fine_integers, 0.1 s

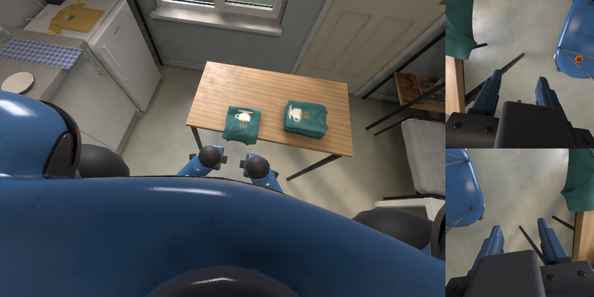R 306 -62 901, 31 4 -95, 95 2 31, 53. L 309 78 899, 30 -5 -95, -95 0 -30, 53. Base. Camera 85 12 1620, 36 8 -93, 21 -98 0
30610,-6166,90077,20392,20933,3607,5320,30876,7776,89936,-20633,20871,-3714,5290,0,0,0

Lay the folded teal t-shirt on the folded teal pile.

31958,-6257,89712,19758,20338,4463,6120,32140,7555,89668,-19949,20248,-4645,6190,-5,0,0
